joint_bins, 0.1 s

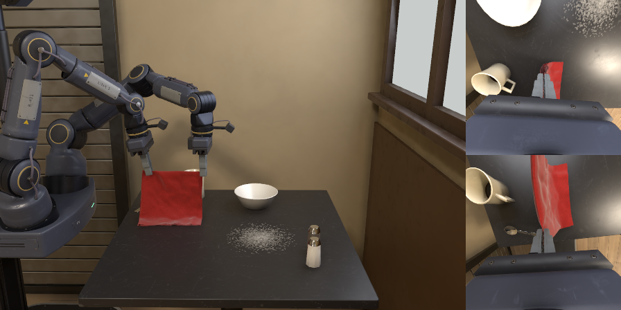R joints -65 33 -29 108 -8 46 47, 384 25 890, 19 4 -98, -6 -100 -5, 3. L joints -6 56 37 64 -46 82 -139, 560 15 890, 0 -3 -100, -6 -100 3, 2. Torso joints 412. Camera 687 -1366 1365, -2 96 -29, 100 2 -1

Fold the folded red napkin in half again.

124 125 128 121 128 137 131 0 128 123 129 125 131 135 124 0 128
